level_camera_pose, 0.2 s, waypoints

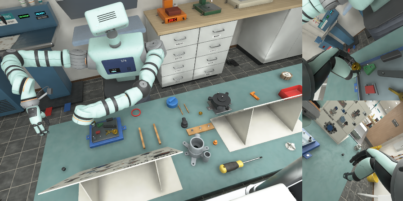R -520 584 400, 0 100 0, 25 0 -97, 35, tips 12 16 105, 18 63 105, 3 63 106. L -366 679 484, 0 100 0, 61 0 -79, 17, tips 13 -23 104, 17 -54 105, 4 -50 105. Base. Camera 738, -6 74 67, 100 8 0
R370646350500600500525500403035t500500500i500500500m500500500 L409670371500600500561500421017t500500500i500500500m500500500 B500500500

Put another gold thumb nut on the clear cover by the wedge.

R370646350500600500525500403034 L409670371500600500561500421002t503484495i500511497m500503499
